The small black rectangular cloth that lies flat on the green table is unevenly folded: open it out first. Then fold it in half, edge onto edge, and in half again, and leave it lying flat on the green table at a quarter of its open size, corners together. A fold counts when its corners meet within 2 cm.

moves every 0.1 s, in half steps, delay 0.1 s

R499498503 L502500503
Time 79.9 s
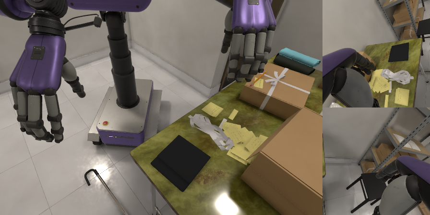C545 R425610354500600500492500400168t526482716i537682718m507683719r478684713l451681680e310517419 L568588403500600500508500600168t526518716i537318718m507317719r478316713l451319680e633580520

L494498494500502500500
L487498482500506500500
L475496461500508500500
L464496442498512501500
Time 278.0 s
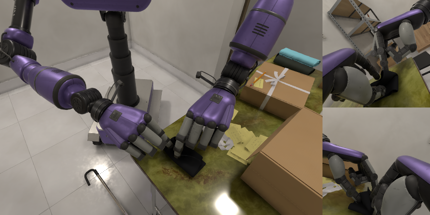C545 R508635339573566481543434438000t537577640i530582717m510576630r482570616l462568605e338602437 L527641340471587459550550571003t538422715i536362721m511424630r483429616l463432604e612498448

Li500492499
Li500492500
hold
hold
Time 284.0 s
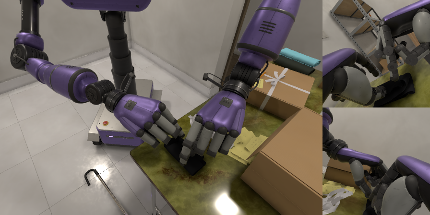C545 R519632348573566481543434438000t537577640i530582717m510576630r482570616l462568605e346610443 L532638332471586459550550571012t538426716i537350719m511424630r483429616l463432604e612497449

L500482504
L499464503
R500498504 L500454500508500493500
L501456497516502488500e456442477
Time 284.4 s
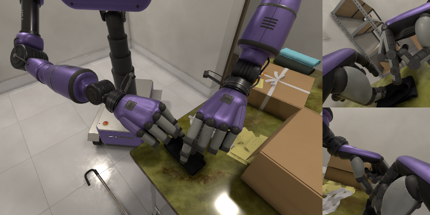C545 R519632348573566481543434438000t537577640i530582717m510576630r482570616l462568605e346610443 L532633332471587459550550571012t538426716i537350719m511424630r483429616l463432604e613495451

L498462492523502484500e440434466
L498470492527500479500e433434461
L497474495526500480500e431444457
L498474497520500483500
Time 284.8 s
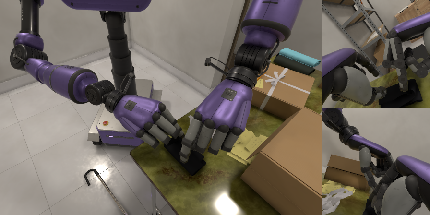C545 R519632348573566481543434438000t537577640i530582717m510576630r482570616l462568605e346610443 L533627332481595475555531578012t538426717i537350719m511424630r483429616l463432604e606481450

L501478495516500484500e401442442
L501482495513500487500e397450440
L499486498510500489500e405462445
L501490502508498490500e412474450
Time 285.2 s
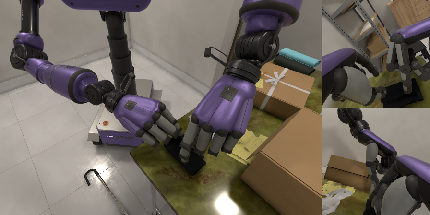C545 R519632348573566481543434438000t537577640i530582717m510576630r482570616l462568605e346610443 L533624331490599487558516580012t538426717i537350719m511424630r483429616l463432604e592468444

L499490503509500492500e434488460
L499490503509500492500e451500464
L502490499509500492500e462504467
L501488497508498493500e467508468
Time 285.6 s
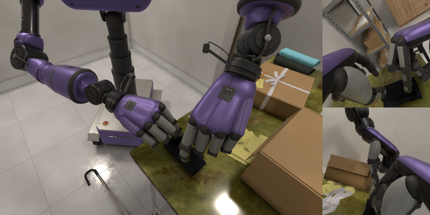C545 R519632348573566481543434438000t537577640i530582717m510576630r482570616l462568605e346610443 L533622331496600494558507581012t538426717i537350719m511424630r483429616l463432604e583463442

L500490500506500494500e470512469
L500492500506500494500e477516472
Le482518473
L503494501
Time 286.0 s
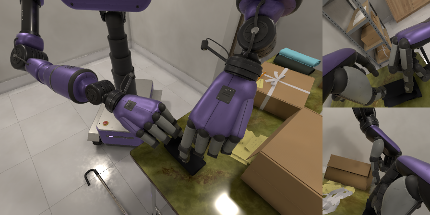C545 R519632348573566481543434438000t537577640i530582717m510576630r482570616l462568605e346610443 L534621331500600500558500581012t538426717i537350719m511424630r483429616l463432604e581462441

hold
hold
Li500510501
Li502505502
